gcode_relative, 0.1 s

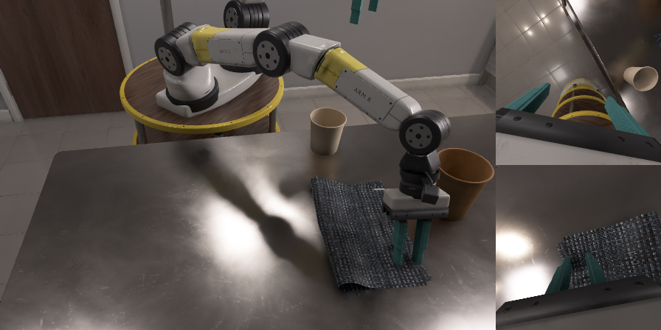R 858 -330 917, 22 -29 -93, -75 -66 2, 30. L 489 162 1195, 0 0 -100, 0 -100 0, 110. Camera 892 -911 1577, -46 61 -65, 80 60 -1

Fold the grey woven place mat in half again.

T1 G91 G1 X0.4 Y0.7 Z-0.1 A0.0 B0.0 C0.0 S25.9
